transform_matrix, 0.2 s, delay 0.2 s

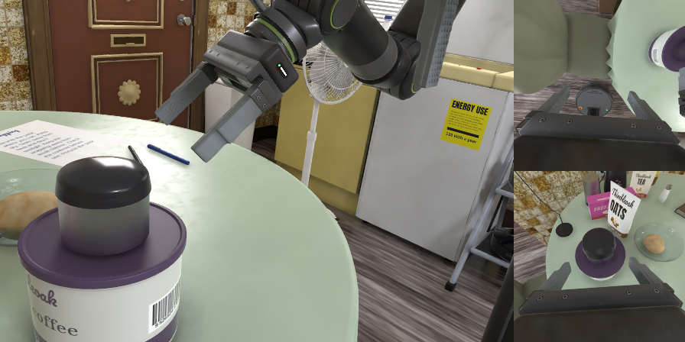R 641 -315 237, 69 -22 -69, -31 -95 0, 110. L 620 -19 344, 0 0 -100, 0 -100 0, 110. Camera 928 44 386, -69 -61 -39, -69 72 10
right matrix: 0.651 -0.310 0.693 0.641 -0.214 -0.951 -0.224 -0.315 0.728 -0.002 -0.685 0.237; gripper: 0.110
left matrix: 1.000 0.001 -0.002 0.620 0.001 -1.000 0.001 -0.019 -0.002 -0.001 -1.000 0.344; gripper: 0.110

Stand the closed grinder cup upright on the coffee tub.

done
